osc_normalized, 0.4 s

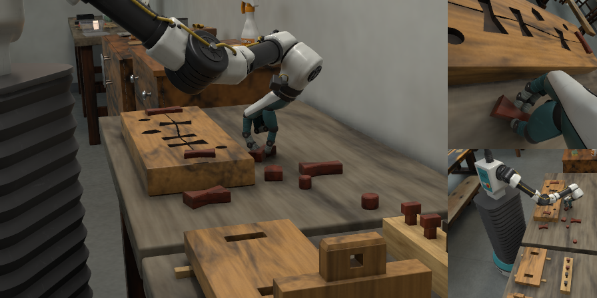R 426 -445 28, 0 0 -100, 21 98 0, 14, tips 15 31 124, 24 60 126, 6 60 125, -10 40 62, -21 40 56. Base. Camera -1167 -887 443, 92 31 -24, 31 -95 -5

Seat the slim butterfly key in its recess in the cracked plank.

[0.034, 0.102, 0.403, 0.000, 0.001, -0.027, 1.00, 0.000, 0.000, 0.000, 0.000, 0.000, 0.000, 0.000, 0.000, 0.000, 0.001, 0.006, -0.020, -0.005, 0.004, -0.017, 0.000, 0.000, 0.000]
